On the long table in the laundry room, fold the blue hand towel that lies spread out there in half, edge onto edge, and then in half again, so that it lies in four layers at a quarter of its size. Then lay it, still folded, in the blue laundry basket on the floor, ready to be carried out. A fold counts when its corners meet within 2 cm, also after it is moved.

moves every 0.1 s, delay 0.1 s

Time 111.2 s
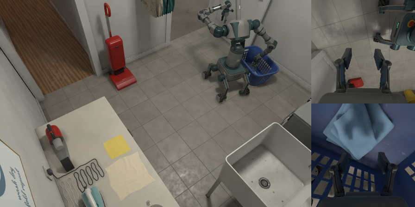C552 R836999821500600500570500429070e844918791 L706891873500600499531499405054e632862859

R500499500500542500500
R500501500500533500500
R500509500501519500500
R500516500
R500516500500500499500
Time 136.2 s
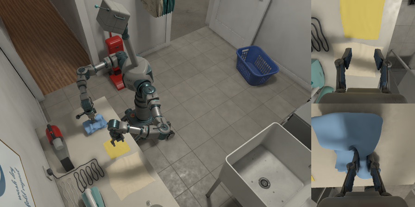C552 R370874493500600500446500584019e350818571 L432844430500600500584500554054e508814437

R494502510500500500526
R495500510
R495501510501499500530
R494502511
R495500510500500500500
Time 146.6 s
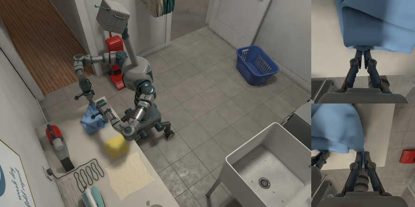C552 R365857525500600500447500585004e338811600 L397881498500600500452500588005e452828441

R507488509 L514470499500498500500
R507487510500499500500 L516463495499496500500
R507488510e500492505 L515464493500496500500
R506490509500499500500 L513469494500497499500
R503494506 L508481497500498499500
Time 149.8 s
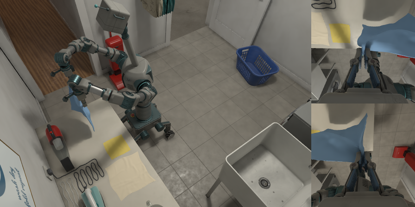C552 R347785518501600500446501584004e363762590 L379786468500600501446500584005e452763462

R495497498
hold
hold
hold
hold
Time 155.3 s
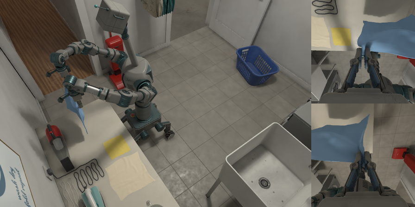C552 R343784516500600500446500584004e364763586 L375784465500600500446500584005e448763464

hold
hold
hold
hold
hold
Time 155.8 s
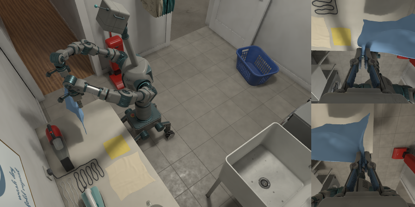C552 R343784516500600500446500584004e364763586 L375784465500600500446500584005e448763464

hold
hold
hold
hold
hold
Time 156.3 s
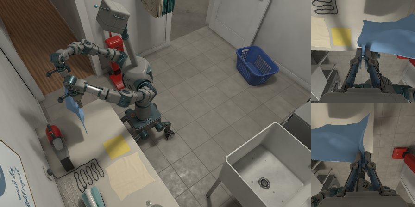C552 R343784516500600500446500584004e364763586 L375784465500600500446500584005e448763464

hold
R489500495497499504500 L490500495497500504500
R476502487494499508500 L479501488494500509500
R468504482492500511500 L472503483492500512500
R466505480491500513500 L469504481491500513500
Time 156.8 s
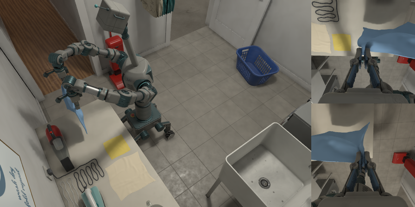C552 R336784512493600494446501584004e364764584 L369785461492600495446500584005e447764464

R467507481491500514500 L469506481491500513500e492506500
R468510482491499514500 L470510482491500513500e494506498
R473519485493499511500 L474518485493500510500
R479527489495500507500 L480526488495500507500
R491534496498500502500 L491533495498500503500
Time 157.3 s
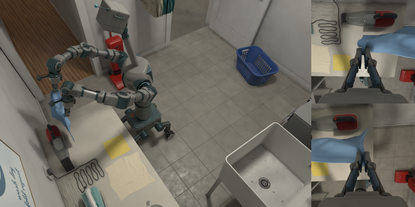C552 R320792501472594481445501584004e362768582 L354792452473594481446501584005e445767463

R504536503501499499500 L504535503501500500500
R514534510502500497500e488508513 L515534510502500497500e509511486
R519532514503500495500e490506513 L520532514503500495500e510509488
R521530515504500494500 L523531515504500494500e509510488
R522530515504500493500 L523530515504500494500e509509489
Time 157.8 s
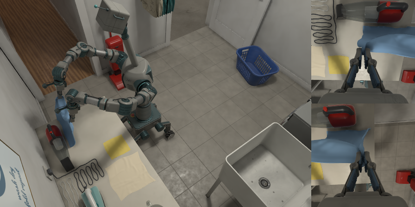C552 R324810504476596484446500584004e355772589 L358811454476596483446501584005e449773456

R523530515504500493500 L524529516504500494500
R523528516504499494500 L525528517505500494500
R524527516504499494500 L526528517505500494500
R524527516504500494500 L525527517504500494500
R524527516504500494500 L525527517504500494500
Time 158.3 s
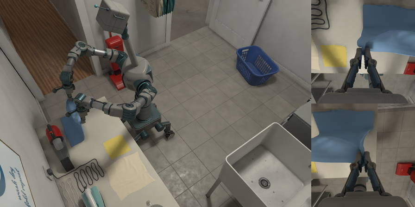C552 R336827511486599491446500584004e351775596 L371828463486599491446500584005e456778449

R523526516504500494500 L525527517504500494500
R523526516503500494500 L525527517504500494500e506508494
R524527516503499495500 L525527517503500495500
R524527517503499496500e495508504 L526526517502500496500
R524527516e496506505 L525526516
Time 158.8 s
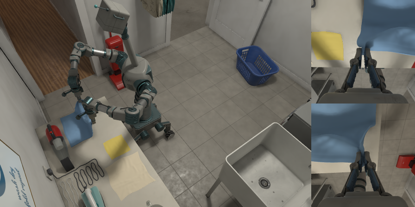C552 R348842519495600497445500584004e347780601 L384843471495600496446500584005e461782445

R525527517501500498500e496506505 L525527516502500498500
R525527517501500498500e495509504 L525528517502500498500
R524526516501500498500 L525527517
R524526516501500498500 L525527517501500498500
R525526517 L526526517
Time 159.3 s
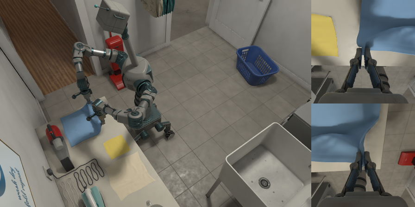C552 R361858528499600499446500584004e345783604 L398859480498600499446500584005e466787441

R526526518501499498500 L526525517501500499500
R527523518 L527524518501500499500
R528522519e499505497 L528522519e502507497
R529520520500500500500 L529520519e502505498
R529517520 L529518519
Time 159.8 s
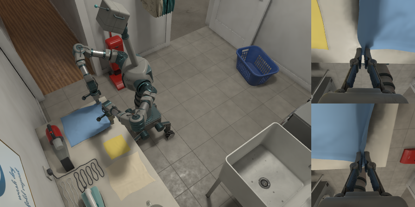C552 R375872537500600500445500584004e343787604 L412872489500600500446500584005e469793439

R527514518 L527514517502500496500
R522510514 L521509514504500493500
R512504509 L512504509504500495500
hold
L500498501500500499500
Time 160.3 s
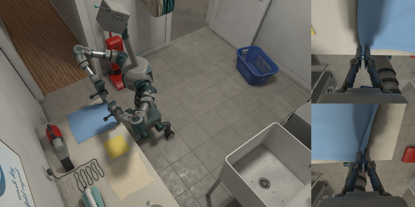C552 R385877544500600500446500584004e343788602 L422879495506600504446500584005e469796438

R500499501
hold
R501499501
hold
hold
L501498501
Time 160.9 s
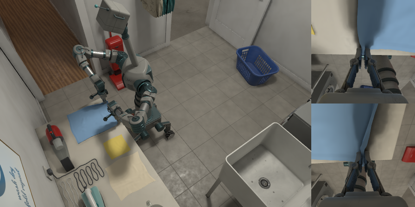C552 R385877544500600500446500584004e343788602 L422878495507600504446500584005e469796438

hold
hold
hold
R500498502500501500518 L501498500500501500517
R499498503500502500540 L502498499500501500540
R496499508500501501536 L504498495500501500500
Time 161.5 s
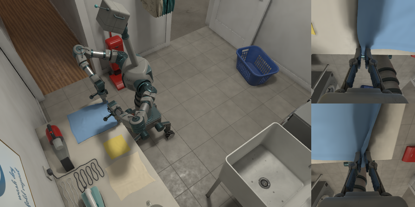C552 R385877544500600500447500584013e343788602 L423878495507600504447500585013e469796438

R494499512500500501534 L507498490501501500535
R491499516 L510498485
R489498519e497500524 L512498482
R489495520e498497527 L512494482499500499500
R490489517e500496525 L509488485
